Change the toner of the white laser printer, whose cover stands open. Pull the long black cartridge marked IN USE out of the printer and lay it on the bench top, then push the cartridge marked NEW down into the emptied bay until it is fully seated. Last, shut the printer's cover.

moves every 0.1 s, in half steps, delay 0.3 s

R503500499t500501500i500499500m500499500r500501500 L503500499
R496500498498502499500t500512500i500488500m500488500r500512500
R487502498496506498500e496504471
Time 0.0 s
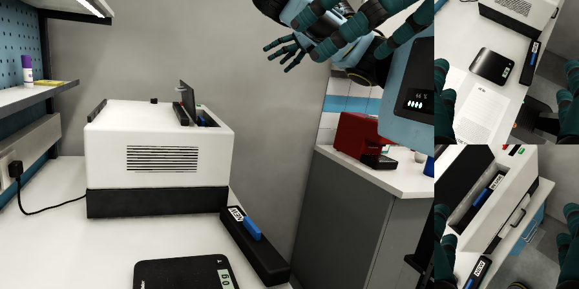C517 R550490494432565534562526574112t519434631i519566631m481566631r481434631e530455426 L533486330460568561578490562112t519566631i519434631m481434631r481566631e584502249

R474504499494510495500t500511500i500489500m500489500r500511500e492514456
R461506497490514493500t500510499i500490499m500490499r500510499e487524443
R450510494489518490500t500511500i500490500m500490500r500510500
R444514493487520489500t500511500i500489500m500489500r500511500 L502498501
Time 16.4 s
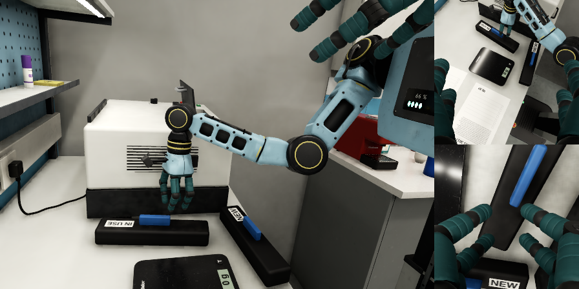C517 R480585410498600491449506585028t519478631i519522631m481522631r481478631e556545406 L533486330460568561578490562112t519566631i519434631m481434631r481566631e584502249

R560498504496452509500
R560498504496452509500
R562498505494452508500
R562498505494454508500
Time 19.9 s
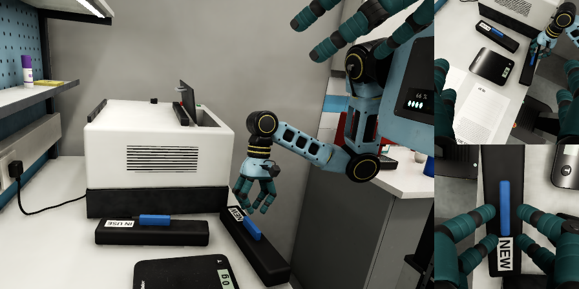C517 R531586412499598481407492464020t519481630i519518630m481518630r481483630e603554432 L533486330460568561578490562112t519566631i519434631m481434631r481566631e584502249

R504538495510502507500m500505502
R503538499505500504500
R504532502
R502522501i500501501
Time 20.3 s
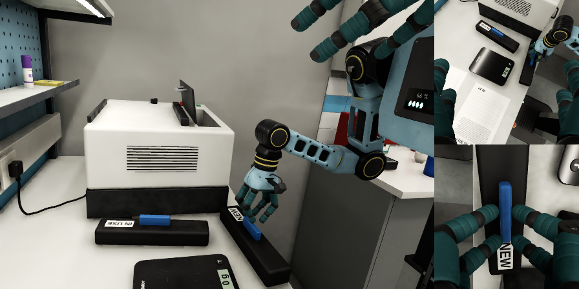C517 R531591410491600495407490464015t519483630i519515629m481514629r481486629e608553434 L533486330460568561578490562112t519566631i519434631m481434631r481566631e584502249

R502512501t500505500i500497501m500496500r500504500
R502506501
R502504501t500505500i500495500m500495500
Rt500505500i500495500m500496500r500504500
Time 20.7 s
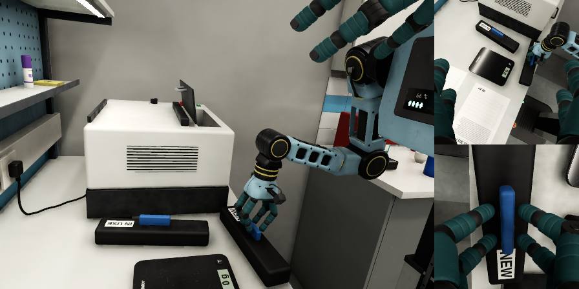C517 R531596410490599496407490464023t519481631i519519631m481519631r481481631e609553435 L533486330460568561578490562112t519566631i519434631m481434631r481566631e584502249

Rt500505500i500495500m500495500r500504500
Ri500499500m500501500r500504500
Rt500502499i500498499m500499499r500501500
Rt500512494i500481491m500481491r500517492
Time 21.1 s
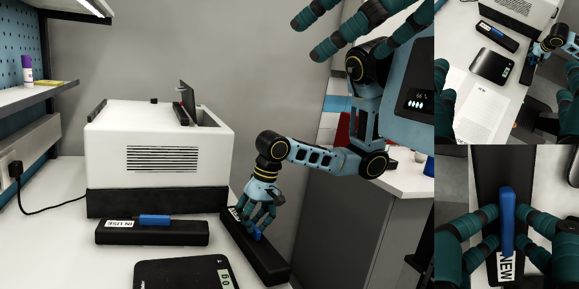C517 R531597410490599496407489464012t519487631i519515631m481515631r481486631e610553435 L533486330460568561578490562112t519566631i519434631m481434631r481566631e584502249

Rt500522488i500466480m500466480r500530482
R501484498t500526484i500461473m500461474r500535475
R503454495t500526484i500461472m500461473r500536474
R504430491i500461472
R505418489i500460471r500536473
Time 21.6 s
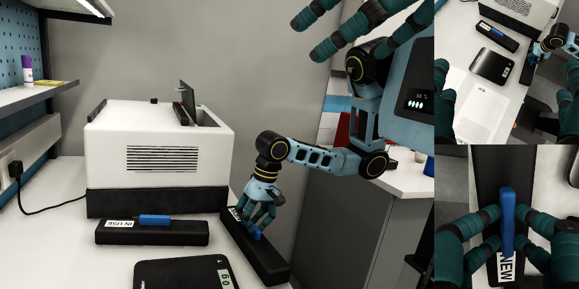C517 R531597410490599496407489464008t519489630i519513631m481513630r481489630e610553435 L533486330460568561578490562112t519566631i519434631m481434631r481566631e584502249

R506428492t500526484m500462472r500537473
R504452495
hold
hold
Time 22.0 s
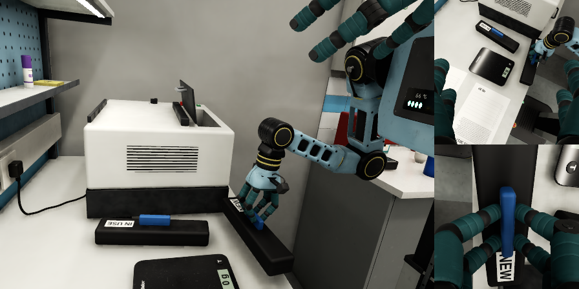C517 R532587409490599496408489464007t519490630i519513631m481512630r481489630e608553434 L533486330460568561578490562112t519566631i519434631m481434631r481566631e584502249

hold
R491474491500502500500
R477452478e444512496
R469436472499502502500e398496569
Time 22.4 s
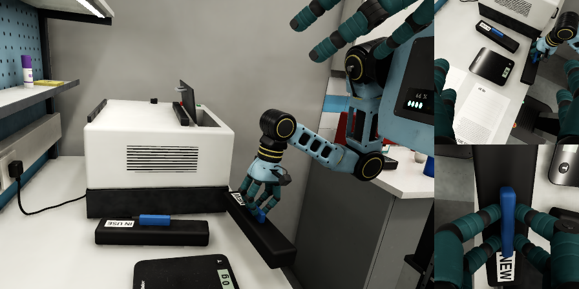C517 R532583408490599496407489464007t519490630i519513631m481512630r481489630e606554433 L533486330460568561578490562112t519566631i519434631m481434631r481566631e584502249

R470438475500502500500e375476617 L503500499
R475438483500504500500e363454638
R476430491e359436618
R475416492498506499500e358420598
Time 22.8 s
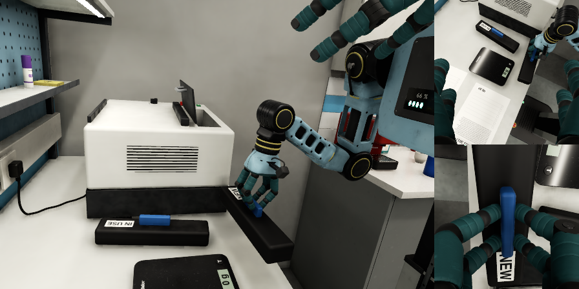C517 R528576404489599496407489464007t519490630i519513631m481512630r481489630e599555435 L533486330460568561578490562112t519566631i519434631m481434631r481566631e584502249

R473400491498506499500e357404580
R476384491498508499500e363390563
R480370495498508499500e374378550
R485360499499508497500e390368540
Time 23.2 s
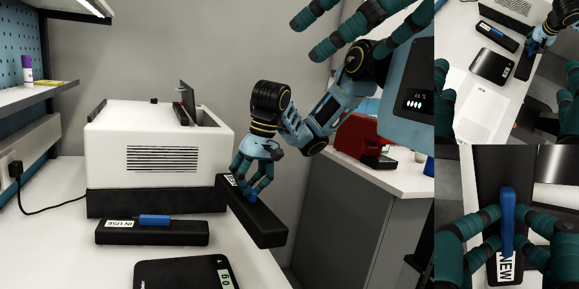C517 R523565402489599497406489467007t519490630i519513631m481512630r481489630e575546456 L533486331460568561578490562112t519566631i519434631m481434631r481566631e584502249

R490356506499508497500e410364535
R493356514498508499500e432366530
R492362531498508499500e461374535
R487376554500508500500e493388543
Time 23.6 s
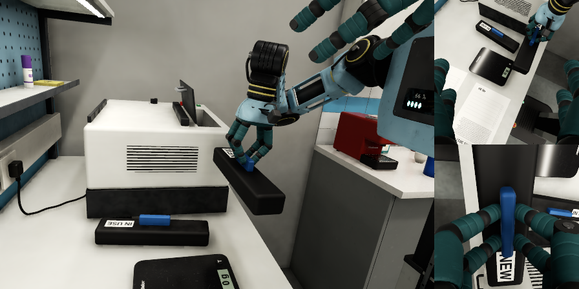C517 R520544401489599497405489471007t519490630i519513631m481512630r481489630e554527465 L533486330460568561578490562112t519566631i519434631m481434631r481566631e584502249

R481404586e535408561
R475434612498504499500
R471462630498504499500
R470480636
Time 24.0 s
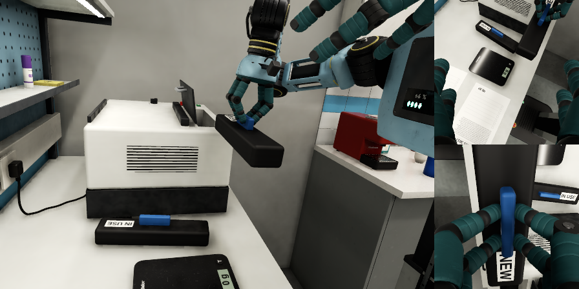C517 R517522407489599498404489475007t519490630i519513631m481512630r481489630e545505471 L533486330460568561578490562112t519566631i519434631m481434631r481566631e584502249

R469490638
R468494636
R467494633
R465494632504500502500
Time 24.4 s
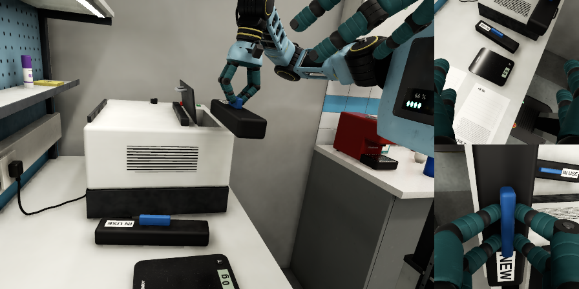C517 R512517428490599497403490477007t519490630i519513631m481512630r481489630e560492484 L533486331460568561578490562112t519566631i519434631m481434631r481566631e584502249

R463494633
R460496634
R456498632502500501500
R456500630
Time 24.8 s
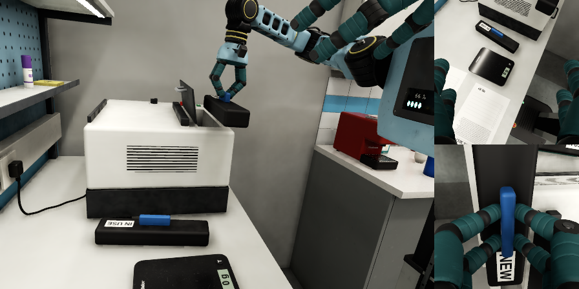C517 R505517451490599497403490477007t519490630i519513631m481512630r481489630e576478489 L533486330460568561578490562112t519566631i519434631m481434631r481566631e584502249

R452502628
R454506620
R459512604
R468520580
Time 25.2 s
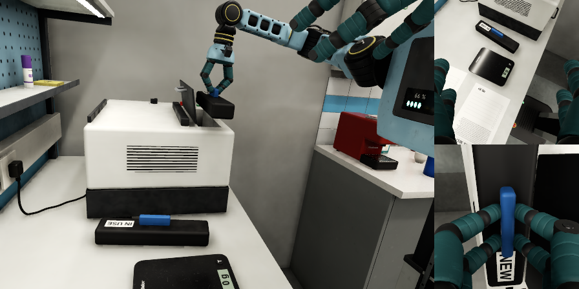C517 R497517474490599497403490476007t519490630i519513631m481512630r481489630e578476489 L533486331460568561578490562112t519566631i519434631m481434631r481566631e584502249

R482528547
R494530517
R502520501
R505508494
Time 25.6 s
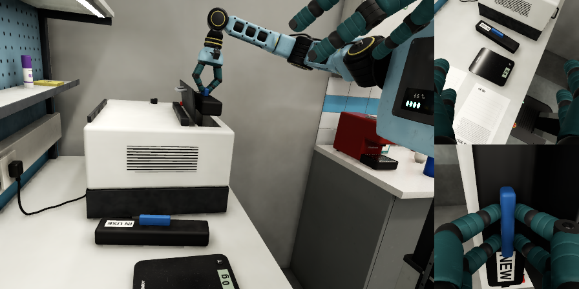C517 R490520492490599497403489476007t519490630i519513631m481512630r481489630e570483488 L533486331460568561578490562112t519566631i519434631m481434631r481566631e585502249

hold
Rt500525485i500460470r500537472
hold
hold
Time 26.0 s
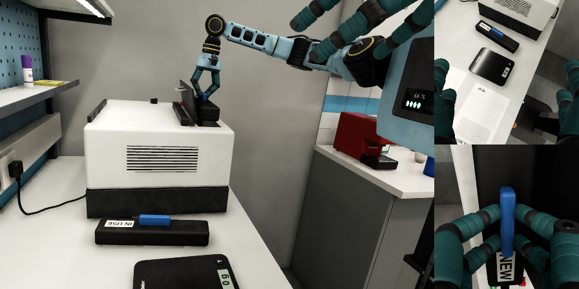C517 R489524493490599498403490476007t519490630i519513631m481512630r481489630e570484488 L533486331460568561578490562112t519566631i519434631m481434631r481566631e585502249

hold
hold
R507492495
R508492493
R507492495500498500500
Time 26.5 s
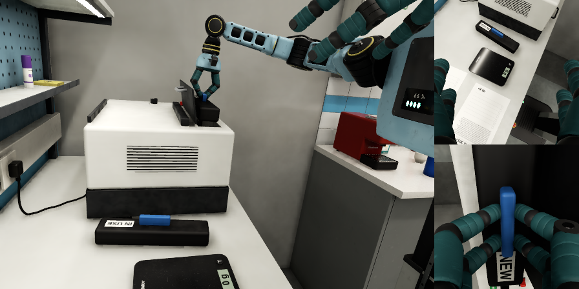C517 R489524493490599498403490476007t519490630i519513631m481512630r481489630e570484488 L533486331460568561578490562112t519566631i519434631m481434631r481566631e585502249

hold
hold
hold
R506508496
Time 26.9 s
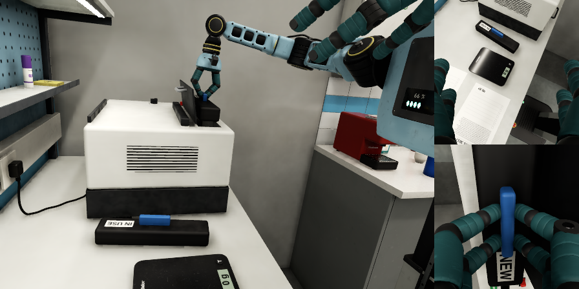C517 R489524493490599498403490476007t519490630i519513631m481512630r481489630e570483488 L533486331460568561578490562112t519566631i519434631m481434631r481566631e585502249

R507520495
R507534495
R506542496
R505554498
R505564498
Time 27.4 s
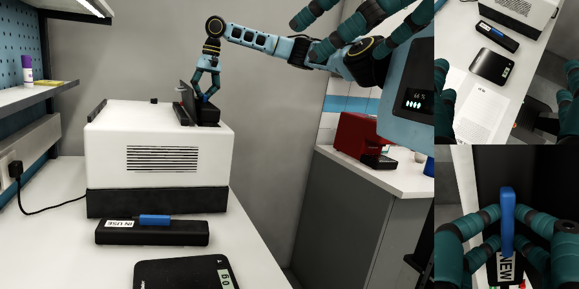C517 R489525493490599498404490476007t519490630i519513631m481512630r481489630e571483488 L533486331460568561578490562112t519566631i519434631m481434631r481566631e585502249

R505564498
R506554496
R506540496
R506526496
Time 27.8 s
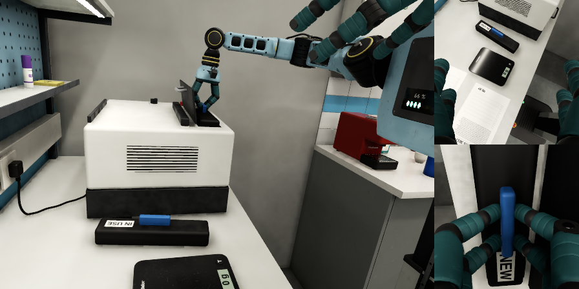C517 R489535493490600498404490476007t519490630i519513631m481512630r481489630e572482488 L533486331460568561578490562112t519566631i519434631m481434631r481566631e585502249

R505520498
R504514497
R504508497
hold
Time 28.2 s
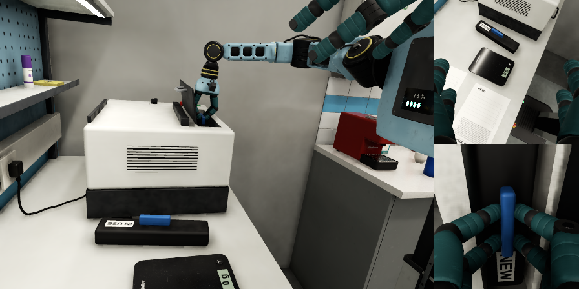C517 R489544492490600498404490476007t519490630i519513631m481512630r481489630e572483488 L533486331460568561578490562112t519566631i519434631m481434631r481566631e585502249

Ri500460469m500461471
Ri500459469r500537471
hold
Rr500538471
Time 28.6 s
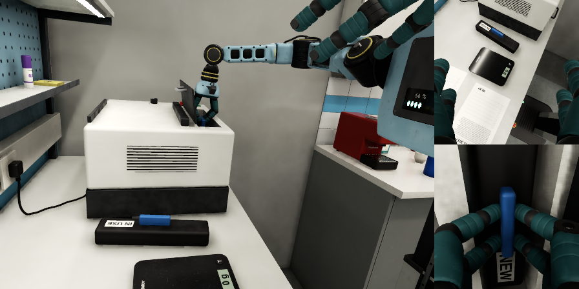C517 R490546492490599498404490476007t519490630i519513631m481512630r481489630e571483488 L533486330460568561578490562112t519566631i519434631m481434631r481566631e585502249

R504504497t500514493i500476487m500477488r500522488
R504502497t500499500i500500499m500499500r500499500
R504500497t500498500i500502500m500502500r500498500
Rt500496500i500503500m500504500r500496500
R504498497499500502500t500497500i500502500r500497500
R505496498
R505484498501500503500t500486501i500511500m500511500r500486501
R508464497t500476501i500516500m500521500r500476501
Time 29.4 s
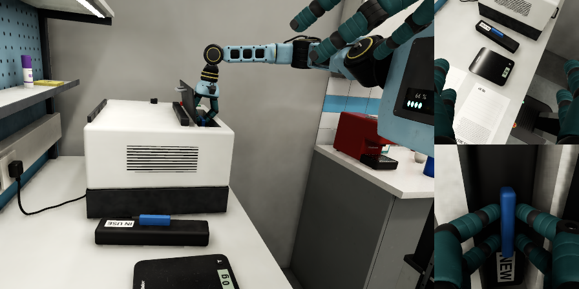C517 R489546492490599498404490476012t519488630i519516631m481515631r481487630e571483488 L533486330460568561578490562112t519566631i519434631m481434631r481566631e584502249

R510436489506502505500t500474500m500520500r500474500
R510412478512504508500t500477499i500512499m500518499r500478499
R516394468519504511500t500482499i500507500m500513499r500484499
R515378459522504515500t500499500i500502500m500501500r500500501e530466501
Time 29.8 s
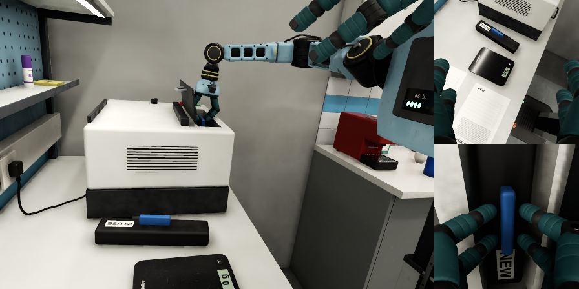C517 R489544492489599498404489476028t519479630i519523631m481523631r481478630e572482488 L533486331460568561578490562112t519566631i519434631m481434631r481566631e584502249

R513378451524504516500t500508501m500496500r500507501
R501388443525506517500t500510501m500494501
R486412433526506515500r500506500
R468440424524506514500t500503500r500503500
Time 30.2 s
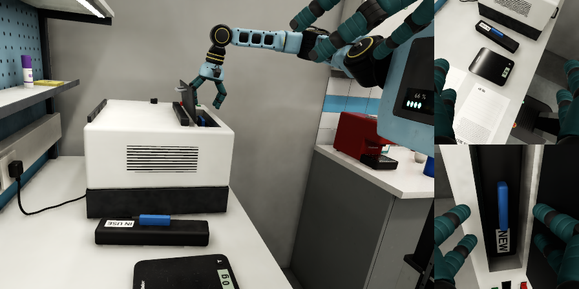C517 R491528488483598507404485477062t519456630i519534631m481539630r481458630e577475488 L533486331460568561578490562112t519566631i519434631m481434631r481566631e584502249

R459472423520506514500
R461504428518506513500m500499500
R475530446514506511500
R498554468
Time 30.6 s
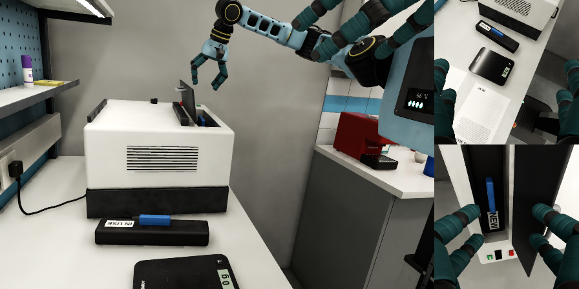C517 R489511478475594522405480477051t519466631i519534631m481534631r481466631e574478488 L533486330460568561578490562112t519566631i519434631m481434631r481566631e584502249

R524554492504500506500
R547536505
R565516511497498505500
R575508514495498506500
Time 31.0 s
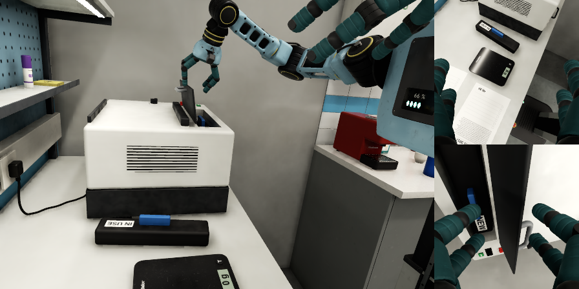C517 R483515469470590531405476478051t519467631i519534631m481533631r481467631e564491485 L533487330460568561578490562112t519566631i519434631m481434631r481566631e584502249

R580514518492500507500
R582524519492500507500m500497500
R580534518492500507500i500499500
R574544518494500508500i500498500m500499500
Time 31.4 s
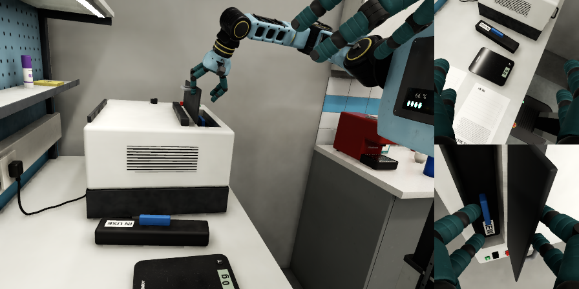C517 R492520470466589532407473477051t519467631i519534631m481535631r481467631e578470487 L533486331460568561578490562112t519566631i519434631m481434631r481566631e584502249

R564554515494500508500
R552562512495500506500i500497500
R539558507495500506500
R527548504i500497500
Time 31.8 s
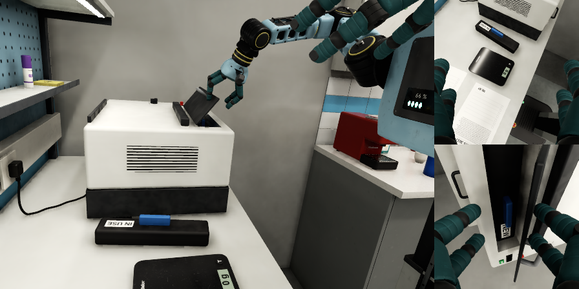C517 R504525473462588528408467478052t519467631i519535631m481533631r481467631e595459485 L533486330460568561578490562112t519566631i519434631m481434631r481566631e584502249

R517536502498500504500
R511530501
R509526500499500502500
R509524500499500502500
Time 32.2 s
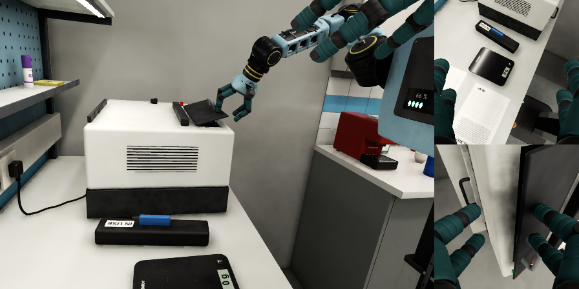C517 R511535475458587526410463479051t519467631i519533631m481533631r481467631e601457483 L533486330460568561578490562112t519566631i519434631m481434631r481566631e584502249

R507518499
hold
Ri500501500
R503502499
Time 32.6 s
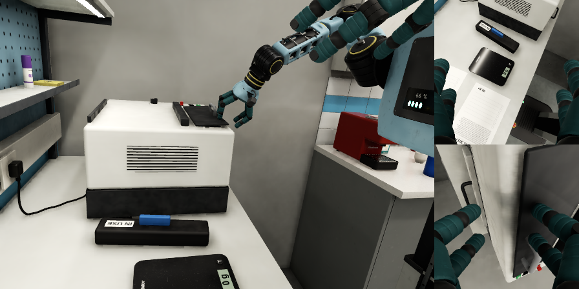C517 R512540475457587525410461479050t519467631i519532631m481533631r481467631e601458483 L533486330460568561578490562112t519566631i519434631m481434631r481566631e584502249

hold
hold
R504470497t500488500i500513500m500513500r500488500
R503436493500500500500i500516499
R505402489i500513500r500489500
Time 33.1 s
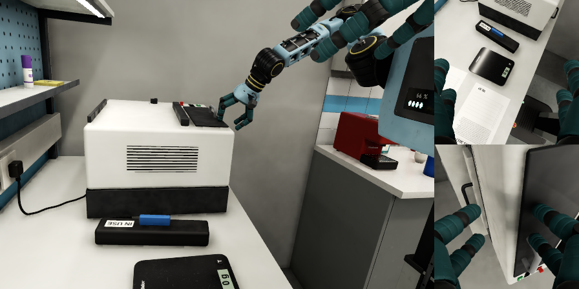C517 R513541475456586525410461479051t519467631i519533631m481533631r481467631e601458483 L533486330460568561578490562112t519566631i519434631m481434631r481566631e584502249

R507388486t500496500i500505500e544486483
R507396486i500500501e536496489
R506416487i500498500e525510499
R503450493i500499500e513512502
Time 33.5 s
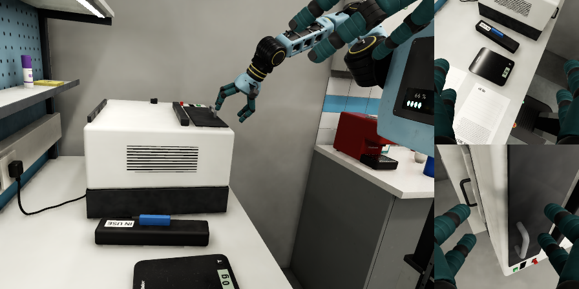C517 R513531474456586525410461479075t519455631i519547631m481544631r481456631e604455481 L533486331460568561578490562112t519566631i519434631m481434631r481566631e584502249

R501476498
hold
hold
hold
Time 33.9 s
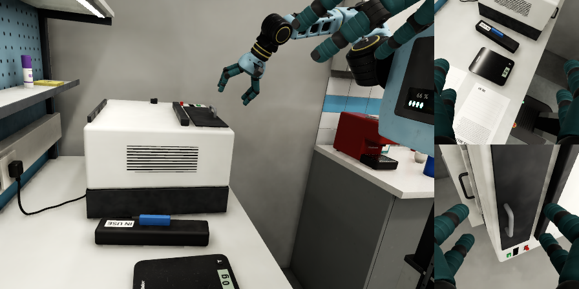C517 R514518472456586525410461479075t519454631i519546631m481545631r481455631e609456480 L533486330460568561578490562112t519566631i519434631m481434631r481566631e584502249

hold
hold
hold
R499500502
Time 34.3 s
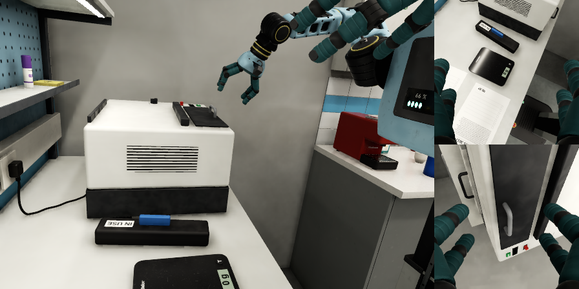C517 R513518472456586525410461479075t519454631i519546631m481545631r481455631e610456480 L533486330460568561578490562112t519566631i519434631m481434631r481566631e584502249

hold
hold
hold
hold
hold
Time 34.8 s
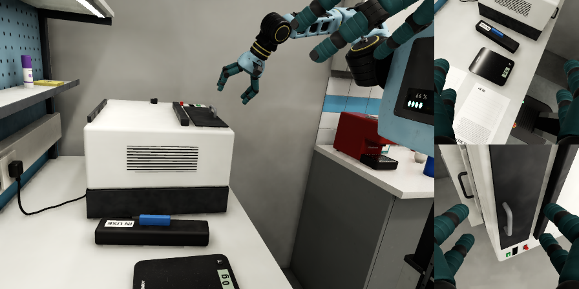C517 R513518472456586525410461479075t519454631i519546631m481545631r481455631e609456480 L533486330460568561578490562112t519566631i519434631m481434631r481566631e584502249

hold
hold
hold
hold
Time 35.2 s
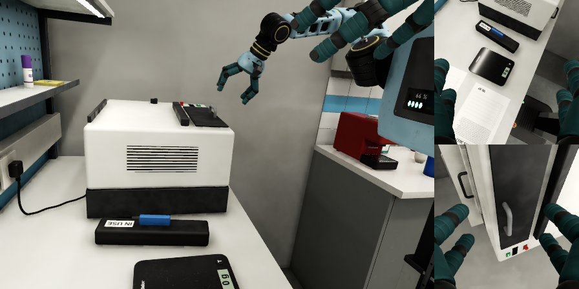C517 R513518472456586525410461479075t519454631i519546631m481545631r481455631e609456480 L533486330460568561578490562112t519566631i519434631m481434631r481566631e584502249

hold
hold
hold
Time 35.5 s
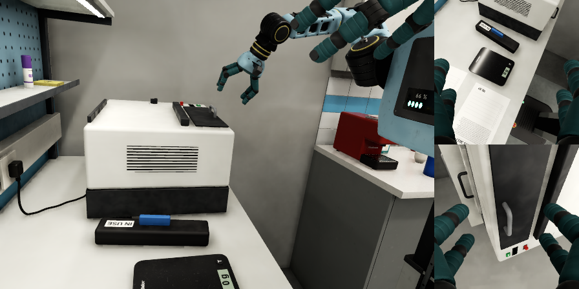C517 R513518472456586525410461479075t519454631i519546631m481545631r481455631e609456480 L533486330460568561578490562112t519566631i519434631m481434631r481566631e584502249

hold
hold
hold
hold
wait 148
done
